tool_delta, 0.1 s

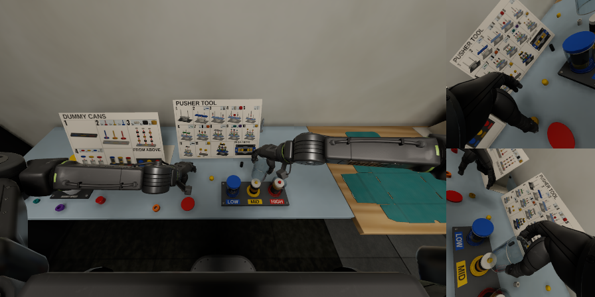R 142 461 302, 0 100 1, -63 -1 77, 52, tips 13 6 105, 21 70 105, 5 70 105, -9 35 47, -18 35 43. L -134 524 280, 0 100 0, -27 1 -96, 73, tips 12 3 105, 20 -82 105, 6 -82 106, -8 -34 55, -18 -33 49. Base. Head 0 50. Camera 653, 0 77 64, 100 0 0

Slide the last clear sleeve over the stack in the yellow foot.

R518492504501501498486t501516499i499493500m500493499r500500500l500500500 L459513514499500489499t500500500i500500500m500500500r500500500l500500500 B500500500
